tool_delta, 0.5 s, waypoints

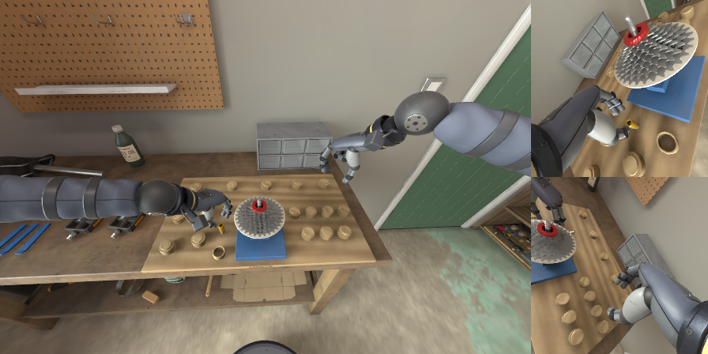R 195 317 381, 0 100 0, -62 0 79, 47, tips 15 15 124, 24 78 125, 7 78 125, -10 41 66, -21 39 59. L -141 459 329, 3 100 4, -60 5 -80, 30, tips 15 -24 124, 23 -69 125, 6 -70 125, -10 -40 66, -22 -39 60. Base. Camera 543, 0 66 75, 100 0 0

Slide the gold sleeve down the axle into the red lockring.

R500500500500500500499t500500500i500500500m500500500r500500500l500500499 L500503529500500500501t500500500i500500500m500500500r500500500l500500500 B500500500
